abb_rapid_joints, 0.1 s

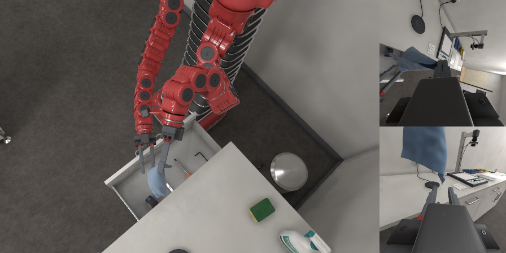R joints -62 12 17 12 102 -6 -76, 645 360 336, 55 84 -5, 84 -55 0, 28. L joints 15 19 32 33 54 -40 134, 632 425 567, 68 51 -53, 43 31 85, 2. Torso joints 727. Camera 739 561 1395, -29 -21 -93, -75 66 9
T_ROB_R: MoveAbsJ [-62.3,12.4,17.0,12.2,101.9,-5.5,-75.7], vmax, fine, tool0;
T_ROB_R: g_MoveTo 27.7;
T_ROB_L: MoveAbsJ [14.7,19.1,31.8,33.1,54.2,-39.6,134.4], vmax, fine, tool0;
T_ROB_L: g_MoveTo 1.6;
Set_torso [726.9];

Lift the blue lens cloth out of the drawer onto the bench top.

T_ROB_R: MoveAbsJ [-61.5,12.3,16.7,12.4,102.2,-5.5,-75.8], vmax, fine, tool0;
T_ROB_L: MoveAbsJ [14.6,19.1,31.8,33.1,54.2,-39.6,134.4], vmax, fine, tool0;
T_ROB_L: g_MoveTo 0.0;
